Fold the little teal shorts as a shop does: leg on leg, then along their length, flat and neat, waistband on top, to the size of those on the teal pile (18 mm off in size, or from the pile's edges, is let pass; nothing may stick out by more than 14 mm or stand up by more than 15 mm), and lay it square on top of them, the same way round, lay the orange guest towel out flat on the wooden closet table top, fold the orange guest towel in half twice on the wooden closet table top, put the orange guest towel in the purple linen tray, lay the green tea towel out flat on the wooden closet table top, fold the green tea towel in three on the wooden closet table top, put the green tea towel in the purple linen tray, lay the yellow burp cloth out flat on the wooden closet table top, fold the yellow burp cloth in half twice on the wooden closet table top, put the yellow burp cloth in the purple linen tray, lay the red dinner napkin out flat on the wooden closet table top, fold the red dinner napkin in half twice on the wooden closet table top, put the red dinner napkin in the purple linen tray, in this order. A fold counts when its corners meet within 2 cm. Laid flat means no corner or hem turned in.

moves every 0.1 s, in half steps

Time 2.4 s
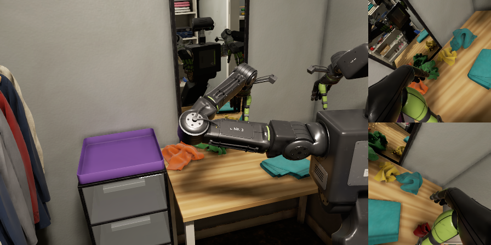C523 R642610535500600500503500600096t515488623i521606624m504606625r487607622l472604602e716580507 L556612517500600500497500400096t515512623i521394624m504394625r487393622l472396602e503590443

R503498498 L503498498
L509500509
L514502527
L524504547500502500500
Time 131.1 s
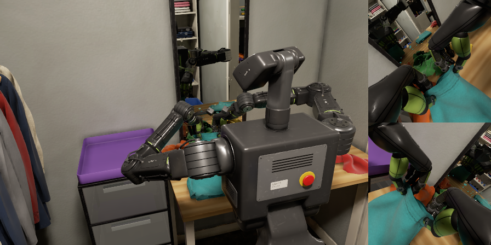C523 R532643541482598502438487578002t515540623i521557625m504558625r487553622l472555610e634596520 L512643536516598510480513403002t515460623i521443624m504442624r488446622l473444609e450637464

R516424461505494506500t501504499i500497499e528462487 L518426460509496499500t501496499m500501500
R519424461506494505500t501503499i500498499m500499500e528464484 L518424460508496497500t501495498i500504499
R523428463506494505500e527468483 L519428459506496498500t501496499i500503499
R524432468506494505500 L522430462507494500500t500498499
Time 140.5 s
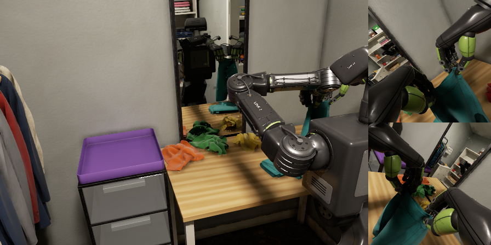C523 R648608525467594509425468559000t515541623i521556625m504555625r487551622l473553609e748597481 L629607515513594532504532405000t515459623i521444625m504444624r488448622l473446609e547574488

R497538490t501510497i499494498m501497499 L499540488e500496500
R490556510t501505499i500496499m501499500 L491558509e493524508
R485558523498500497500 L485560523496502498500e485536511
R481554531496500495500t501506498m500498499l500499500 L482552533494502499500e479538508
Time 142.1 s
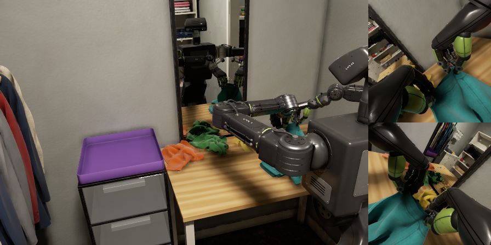C523 R629647562476597501423480561000t515541624i521556626m504554625r487549622l473551609e726604507 L610646552513597520503520402000t515459623i521444625m504444624r488448622l473446609e533600488

R472536550 L472536550497498500500t501495498i500504499
R472536550500500497500i499489496 L471536551t501493498i500505499m501502500
R472534550500502497500 L471538551499500498500t501496499i500503499m501501500
R471534548 L469538550t501495499i499504499
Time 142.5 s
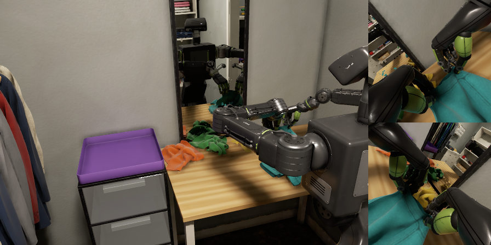C523 R623655573478597499423483561000t515541624i521556626m504554625r487549622l473551609e716609514 L604654564514597518503517402000t515459623i521444625m504444625r488448622l473446609e533605489

R471536548 L471538548500500500500t501493497i499505498m500502499r500501500l500501500e512518506
R471538548500500500500 L474536549500500500500t501491497i499506498
R474538549 L475538551t501493497i500505498
R474540549 L475542551t502491497i500506498
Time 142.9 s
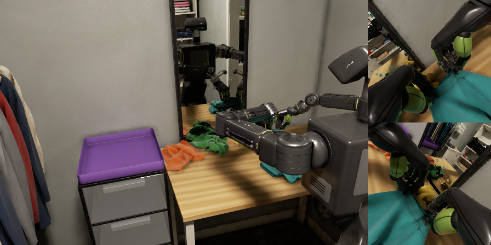C523 R618664584478597499423483561000t515541624i521556626m504554625r487549622l473551609e704614518 L599663575514598517503517401000t515459623i521445625m504444624r488449622l473447609e536610490

R474538549 L472540550t502490496i500507497m500503499
R473538544 L471538546t502488496i499508497
R477530537 L476530535t502486495
R482520526 L485520523m500503499
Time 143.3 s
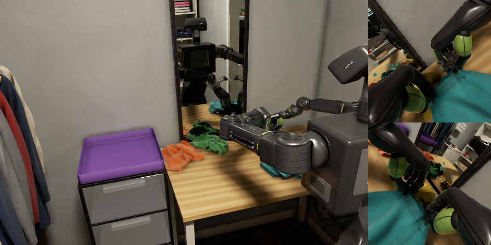C523 R612672594478597499423483561000t515541624i521556626m504554625r487549622l473551609e689620521 L593671585514598517503517401000t515458623i521444625m504445625r488449622l473447609e540615491

R491508511 L491508511t502489496
Rt501513495i499491497 Lt501494498i500505498m500502499
R500496497t501508497i500493498m500497499 L500498497t501496499i500504499m500501500
R500496497502500499500t500506498i500494498m500498499 L500498497
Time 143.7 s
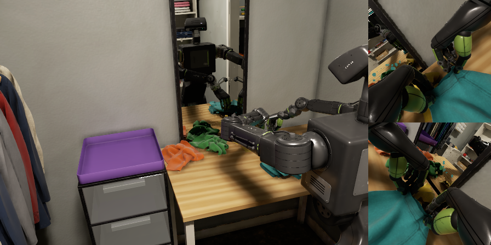C523 R612673595478597499423483561000t515541624i521555626m504554625r487549622l473551609e686621521 L593672586514597518503517402000t515459623i521444625m504445625r488449622l473447609e541616492

Ll500501500
Li499505498m500502499r500501500
hold
R501494494 L502494496
R511482487 L511482487
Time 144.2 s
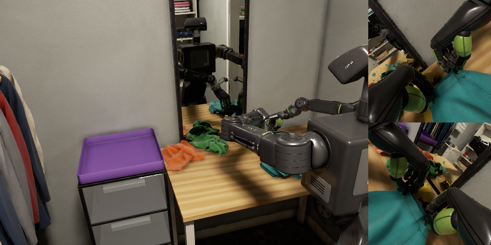C523 R612672595478598499422483561000t515541624i522555626m504555625r487549622l473551609e686621521 L593672586514598517503517402000t515459624i521444625m504445625r488450622l473448609e542616492

R522466476501500502500e545480497 L522466476503500500500t501495498e496480501
R534446462502500503500e570468494 L534448462e490470500
R539434452502500503500 L542434452503500500500e489466498
R539432449t501508497m501497499 L540430446503500500500t501494498e489466498
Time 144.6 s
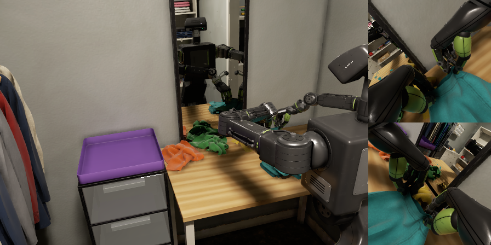C523 R619661587476597501423480561000t515541624i522555626m504555625r487549622l473551609e700615519 L601661578513597520503520402000t515459623i521445625m504445625r488450622l473448609e539610491

R535432450501500502500t501510497i499493498 L535430447503500500500t501492497i500506498m500502499e492466499
R531436448501500502500t501512496i499492497m500496498 L528436447503500500500t502490497i500507498m500503499e490468497
R525432447502500503500t501513495m500496498 L524434448t502489496i499508497e491466494
R518434447t501515494i499490496m500495498 L518436447503500500500t502487495i499509497e487468492
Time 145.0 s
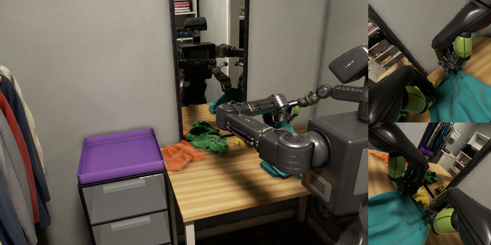C523 R626647577475597503424478561000t515541624i521555626m504554625r487549622l473551609e715607514 L607647567513597522503522402000t515459623i521445625m504445625r488450622l473448609e536603490

R513440446500498503500t501517494i499489496 L511442445503500500500t502485494m501504498e486468491
R507442445500498503500 L505442442
R501442444502500503500 L502442442502502499500
R496448441501504502500t501514495i499490497r500499500l500499500 L497450442503504500500
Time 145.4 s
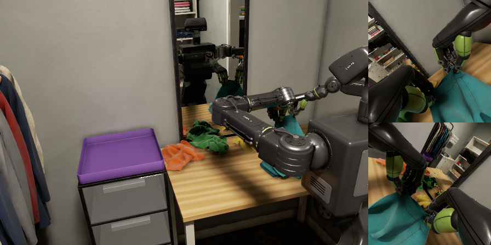C523 R627635565473596504424476560000t515542624i521556626m504554626r487549622l473551609e723602509 L608635555513596524503524403000t515459623i521445625m504445625r488450622l473448609e532596488

R492448439501508502500t501516494i499488496m501494498 L492450441504508499500
R487448438501510502500t502517493 L485450442502510499500
R483450436501510502500i499488495m500494497r500499500l500499500e510470490 L480448443502510499500
R476452436501510502500t501518493e502468496 L476450441502510499500
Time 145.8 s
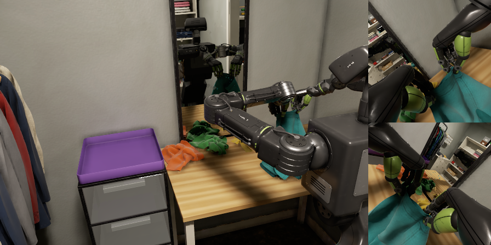C523 R625625552472596508429474566000t515541624i522555626m504553626r487547622l472550610e726597506 L605624543516595526496527404000t515459623i521445626m504445625r488450622l473448609e525591482

R471454437501510502500e493470500 L472450441503510500500
R467456435501508502500 L466456443503512500500e454482454
R464456434501508502500 L459456443502512499500e451484447
R457454435502510503500t502518493 L454454444502510499500e449486441
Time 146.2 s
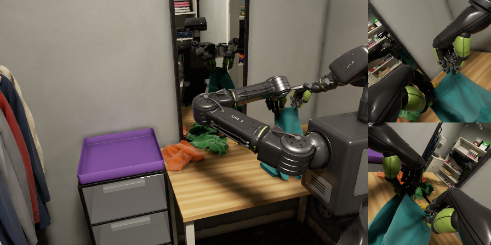C523 R618616539471595511434472570000t515541624i522555626m503553625r487547622l472549610e724590507 L598615531518595527489529405000t515459623i521445626m504445625r488450622l473448609e515587472

R453462433501510502500 L449460443503510500500e450494435
R446458430503510500500 L445458441503510500500
R445460431503510500500 L442462441502510499500
R453470443501508502500t502516494i499489496m501495498 L449470451500508500500
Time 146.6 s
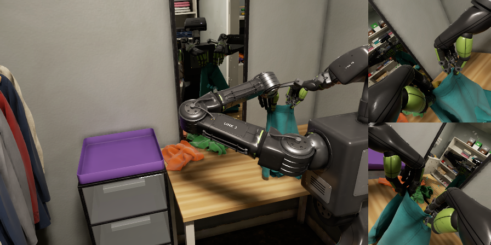C523 R607608525471594515440470574000t515541624i522555626m503553625r487547622l472549610e713581511 L586607519520594527482531407000t515459623i521445626m504445625r488450622l473448609e504586457

R465478459501506502500t502518493i499488496 L462478466500506500500
R485488479t501515494i499489496 L483488483t502488496i499508497m500503499
R498494494t501510496i499492497m500496498 Lt501493498i500506498m500502500
Rt500508497i499493497 L504498499t501495499i500505499m500501500
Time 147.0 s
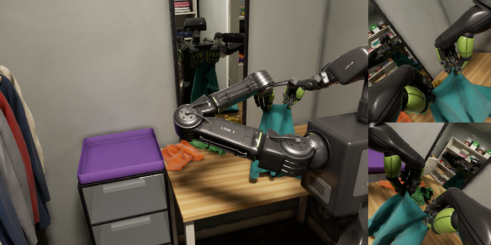C523 R603606521471594516442469575000t515541624i522555626m504553626r487547622l472549610e707577512 L582605516520594527480531407000t515459624i521445626m504445625r488450622l473448609e500588449

Rm500497499 Li500505498m500502499r500501500l500501500
Lt501494498i499506498
hold
R501496494
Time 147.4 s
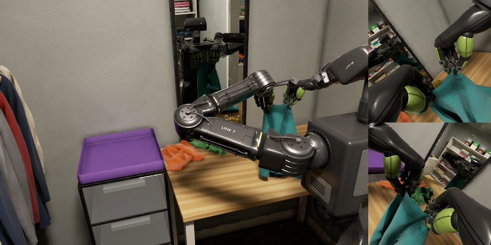C523 R603606521471594516442469575000t515541624i522555626m503553626r487547622l472549610e707577512 L582605516520594527481531407000t515459624i521445626m504445625r488451622l473449609e500588449

L500496497
hold
hold
hold
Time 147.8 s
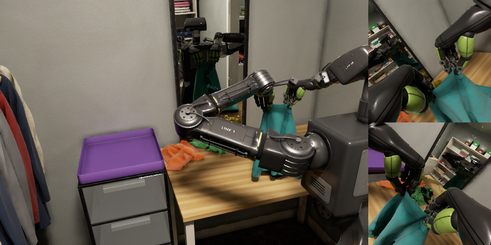C523 R603605521471594516442469575000t515540624i522555626m503553626r487547622l472549610e707577512 L582605516520594527481531407000t515459624i521445626m504445625r488451622l473449609e500587449

hold
B500502500
B498510500
B496521500
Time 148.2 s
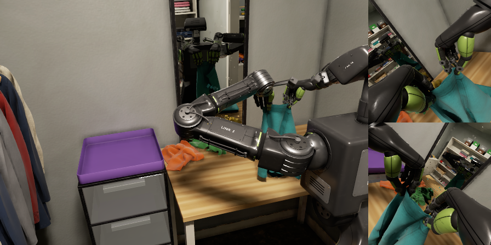C523 R602606521470594515442469575000t515541624i522555626m503553626r487547622l472549610e705577512 L581605515520594526480530407000t515459624i521445626m504445625r488451622l473449609e498587449

B494532499
B492541499
B490549500
B489555500
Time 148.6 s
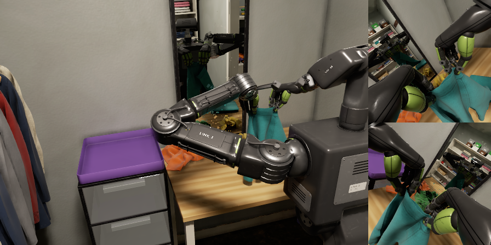C523 R583605512471594516442469575000t515540624i522555626m503553626r487547622l472549610e689576505 L562605507520594527481531407000t515459624i521445626m504445625r488451622l473449609e483588441

B489558499
B489559499
B489558500
B489555500
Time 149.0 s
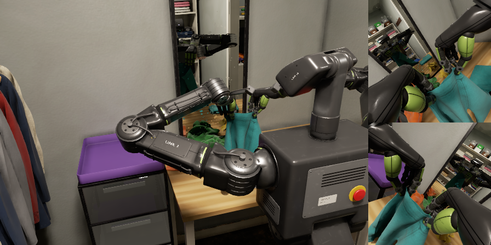C523 R560605502471594516442469575000t515540624i522555626m503553626r487547622l472549610e667577494 L539605497520594527480531407000t515459624i521445626m504445625r488451622l473449609e460587432

B490550500
B492544499
B493535499
B495525500
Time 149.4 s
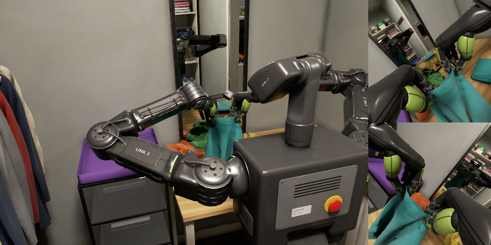C523 R543605495471594516442469575000t515540624i522555626m503553626r487547622l472549610e649577486 L522605489521594527480531407000t515459624i521445626m504445625r488451622l473449609e442587425

B497514500
hold
L507498500
hold
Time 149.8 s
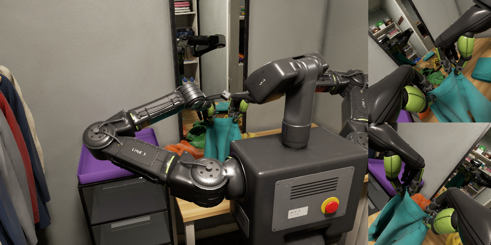C523 R543605494471594516442469576000t515540624i522555626m503553626r487547622l472549610e646577484 L522605489520594527480531407000t515459624i521445626m504445625r488451622l473449609e439587424

hold
hold
hold
hold
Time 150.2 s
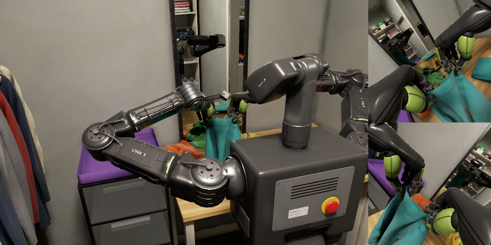C523 R542605494471594516442469575000t515540624i522555626m503553626r487547622l472549610e646577485 L521605488521594527480531407000t515459624i521445626m504445625r488451622l473449609e438587423

hold
hold
hold
hold
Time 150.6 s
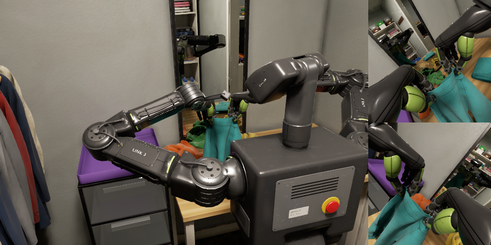C523 R542605494471594516442469575000t515540624i522555626m503553626r487547622l472549610e646577485 L521605489520594527480531407000t515459624i521445626m504445625r488451622l473449609e438587423

hold
hold
hold
R507506480499500498500 L507510480498500501500
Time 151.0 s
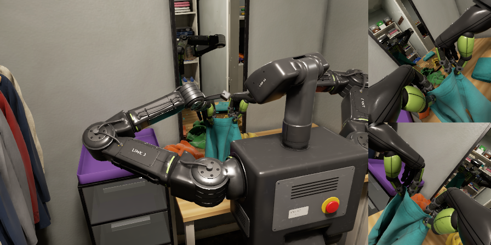C523 R543606493471595515442470576000t515540624i522555626m503553626r487547622l472549610e646576485 L522606487520594526480530407000t515459624i521445626m504445625r488451622l473449609e438588423

R510518460496500498500 L513522461496500501500
R513530451495500496500 L518534450494500502500
R514540455492498496500 L519542454492500503500
R509548479492498496500 L510548480492500503500
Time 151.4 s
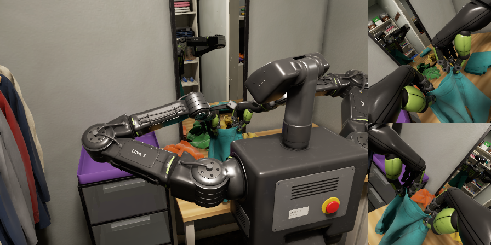C523 R545613484473596511441474576000t515540624i522555626m503553626r487547622l472549610e645577485 L524613479519596522480526406000t515459624i521445626m504445625r488451622l473449609e438588422

R503552508495500496500 L500552510493500500500
R494554536498500497500i499493498 L494554536494500502500
R489554553498500497500e498536511 L489554553496500501500
R486558562e498536511 L488556561e503528515
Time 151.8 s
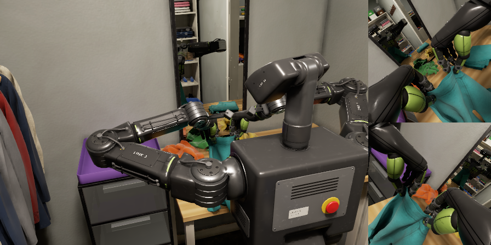C523 R543625493476597509440478577000t515540624i522554626m504553626r487547622l472549609e645585488 L523626488519597518480522405000t515459624i521445626m504445625r488451622l473449609e438594425

R486558562497500500500t501511496m501496498 L485556561498500501500t501493498
R488556561497500500500t501513496i499492497 L487554557498500501500t501491497i499507498m500503499
R490556557499500498500t501515495i498491497 L487556554498500501500t501489496i499508497
R491556551499500498500t501517494i498490496m500495498 L488556551498500501500t502487496i499509497m500504499
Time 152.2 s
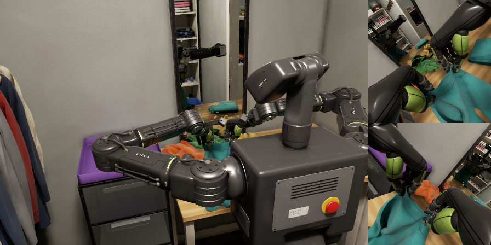C523 R540638506477597507440480577000t515541625i521555626m504553626r487547622l472549610e644593490 L519638501518597516479520404000t515459624i521445626m504446625r488451622l473449609e439600429

R490558547t502518493m500495497 L488556548t502486494i500510496
R488558548499500498500t502519492i499488495e484530509 L490556547498500501500t502484494m501504498
R489558550t502519493e483526507 L491554549i499511496m501505498r500501500l500501500
R491556549499500498500 L491554551498498501500t502484494e516522525
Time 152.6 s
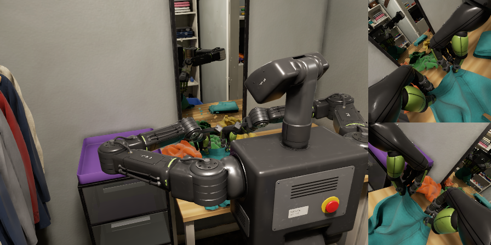C523 R537652517478597505439482577000t514541624i520555626m504553625r487547622l472549609e640600492 L517651511517598514479518404000t515459624i521445626m504446625r488451622l473449609e442606433

R493556548 L492558550497498500500e516522525
R492550550498502501500 L492552550
R491558549497502500500 L491556549498500501500
R489552550499500498500 L489552553498500501500
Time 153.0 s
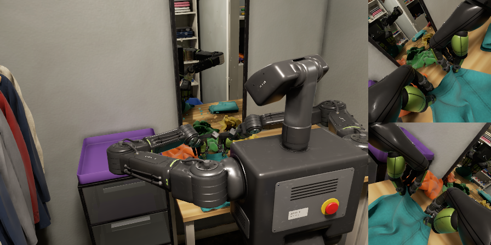C523 R535664528479598503439485578000t514542625i520555626m504553626r487547622l472549609e636607493 L515663523517598512479516404000t515459624i521445626m504446625r488452622l473450609e446611439

R489556550499500498500 L488556551497500500500
R489554553499500498500e462520506 L488556551496500501500
R488552551498500497500 L486554552497500502500
R486550552496500498500 L487550554497498502500
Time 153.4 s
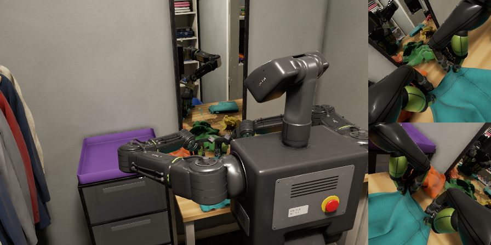C523 R532676540482598501439488578000t514542625i520555626m504553626r487547622l472549609e628611494 L512676535516598509479512403000t515459624i521445626m504446625r488452622l473450609e452615446

R486554552495500496500 L488554551494498502500
R487548554495500496500 L489548555494500502500
R489544553495502496500 L491546556494500502500
R490536544498502497500 L494538546496500501500
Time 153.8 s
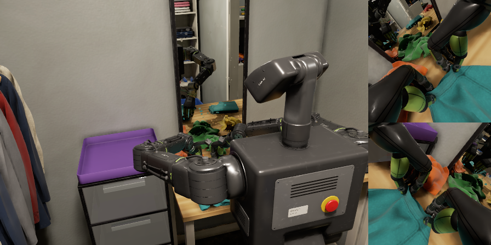C523 R530687551485599496439494579000t514542625i520555626m504553626r487547622l472549610e616617494 L509687546515599503479507402000t515459624i521445626m504446625r488452622l473450609e462620454

R494526532498500497500 L495528531497500502500
R499512516 L496512515
Lt502486495i500510496m500504498
R502496499t502515494i500489496 Lt501491497i500507498m500502499
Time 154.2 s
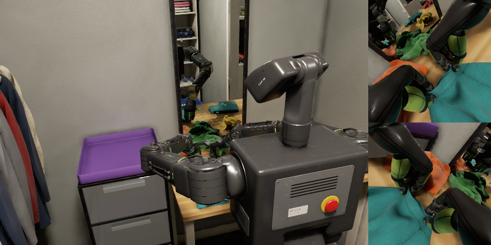C523 R529690554486599495438495579000t515542625i520555626m504554626r487547622l472549609e610621493 L508690550515599502479505402000t515459624i521445626m504446625r488452622l473450609e468623457

Rt501510496i500492497m501496498 Lt501493498i500506498
Rt501508497i500493498
Rm500496499
hold
R500498497 L500498497
R502500499 L500500500
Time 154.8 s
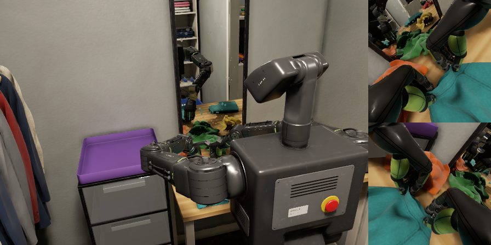C523 R529690555486599495439495579000t515540625i521555626m504553626r487547622l472549610e609621493 L508690550514599502479505402000t515459624i522445626m504446625r488452622l473450609e468623457

R501504502 L500502503
R501506504 L501504504
R499504506t501508497m501497498r500501500 L501504504t501493498i499505498r500499500
R502502506t500504498i499497498m501500498r500505500l499504500 L498502504t500498499i499502499m500500499r500496500l499496500
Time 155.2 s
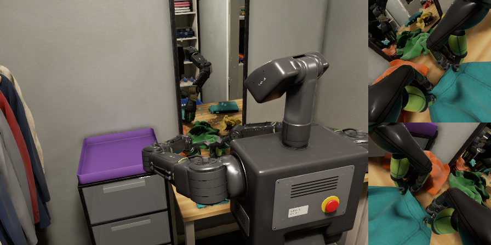C523 R529691556486599495439495579000t515540625i521555626m504554626r487547622l472549609e607622493 L508691551514599502479506402000t515459624i521445626m504446625r488452622l473450609e469624458

R502502506t500493500i500507500m500507499r500513500l499514501 L501498504t500507500i500495499m500493500r500487500l500491500
R500498507t500491500i500509500m500508499r500511500l500515500 L499498506t500510500i500493499m500492500r500489500l499488500
R500496507t499488500i500510499m500510499r501511500l500513500 L499496506t500512500i500490499m500489500r500489500l500487500
R502494506t499486500i500509499m500509500r500511500l501509499 L499494506t500511500i500490500m500491500r500491500
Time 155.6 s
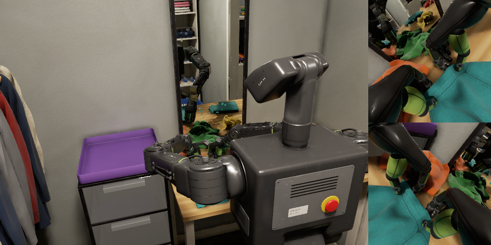C523 R528691558486599495439495579015t516533624i521563626m504562625r487560621l472564610e605623492 L507691553514599502479505402015t515468624i521438625m504438625r488440622l472438609e471625458

R502492503503498500500t499486499i500507499m500508500r500510500l501508499 L498490501t500510500i500491500m500491500r500490500l500491500
R502490499504492499500t499487499i500506500m500507500r500509500l500508500 L496488498501506502500r500491500l500491500
R497484492506486498500t500490499i500504500m500505500r500506500l500506500 L490484493504512505500t500504500i500496500m500496500r500494500
R491476484508478497500t500496500 L481476487505518506500t500502500l500496500
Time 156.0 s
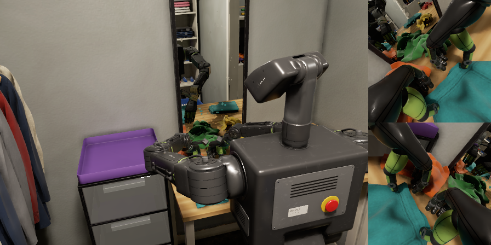C523 R528689559487599497434494575039t514518623i521571625m504571625r488571621l472574609e605623492 L506689553513599503474506404034t515478624i521429625m504429625r488428622l472427609e470624458

R485464476509472496500t500501501i500502500m500502500r500502500l500502500 L471464481506522508500t500502500i500498500m500498500r500498500l500498500
R482454469509470496500t500504501 L462454476506524508500
R476446461508472497500i500502500m500501500r500502500l500501500e508472507 L455446469506524508500t500502500i500498500m500498500r500498500l500498500
R471444454508472497500r500501500e503468508 L450438462506522508500m500499500
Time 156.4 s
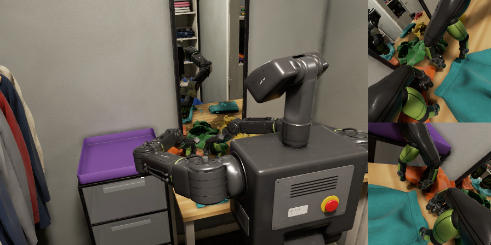C523 R524681553490599501420491559039t515519624i521573625m504573625r487574622l472576609e608619494 L498680548508600505458508410038t515479624i521427625m504427625r488426622l472425609e461621453

R474446457508474497500t500500501m500501500r500501500l500501500 L453440463505520506500m500499500
R478456464505480496500 L463450470502516503500e468478476
R485468476503488498500 L477466479501510502500
R495486489502494499500
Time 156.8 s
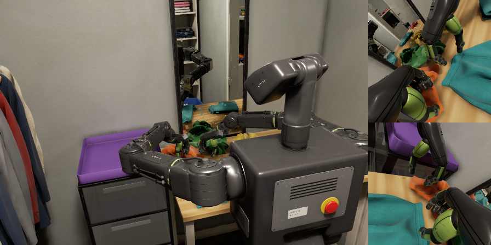C523 R519672546492600504412491546040t515519625i521574625m504574625r487575622l472577609e609614495 L489670542505600508447509415039t515480624i521426625m504426625r488425622l472424609e453616447

L500494497
R503498498
hold
hold
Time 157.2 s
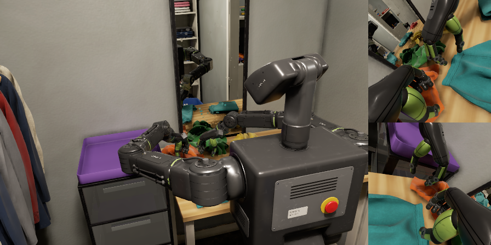C523 R519671546492600504411491545040t515519625i521574625m504574625r487575622l472577609e609614495 L489670542505600507447509416040t515480624i521426625m504426625r488425622l472424609e453616447

R523492498500504500500 L511502505498494501500
R546488501500508500500 L522508513497486502500
R568482502500512500500e561480502 L537514523495478504500
R579480499498514501500e572476500 L546518529494472502500
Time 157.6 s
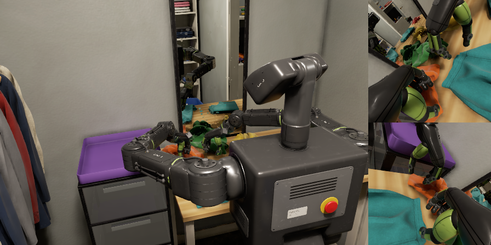C523 R527670546493600505414491550040t515519625i521574625m504574625r487575622l472577609e617611495 L492672545503600505455506411040t515480624i521426625m504426625r488425622l472424609e456615450

R577480501498514501500e571478495 L546520529494470502500
R572488500500514500500e558486495 L538524524494470502500t500499500r500501500
R559484499500516500500 L529520523495470504500t501500500i500501500m500501500
R549486499500516500500 L526522518495468504500
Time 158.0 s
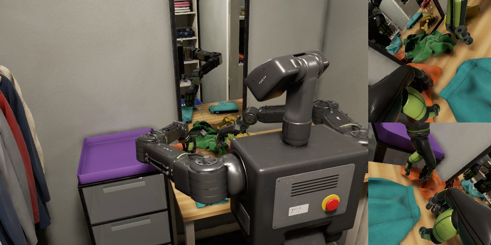C523 R542666547492600506420490559040t515519625i521574625m504574625r487575622l472577609e631606494 L501677551501600501476501403039t515480624i521426625m504426625r488426622l472424609e466613458

R533492498499514498500 L519528513494468502500
R520492497500514500500 L514526509494472502500t500499500l500501500
R509496499500510500500 L510530503497482502500t499500500
R503498498 L507532500
